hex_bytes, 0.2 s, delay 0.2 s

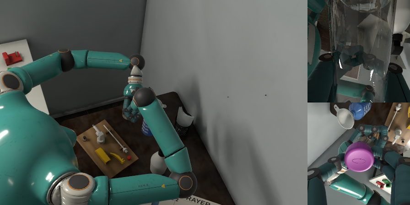R 87 1249 864, -1 85 52, -60 41 -68, 41, tips 0 -29 145, 12 29 146, -12 28 146. L 71 1364 853, 1 55 -84, 99 14 10, 0, tips 0 4 141, 12 0 143, -12 1 143. Base. Camera 2300, 9 82 57, 99 -11 0

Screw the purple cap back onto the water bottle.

8027F18157107F9807CAE800800800800800800800800800800800800800800800FFF800800800800800800800800800800800800
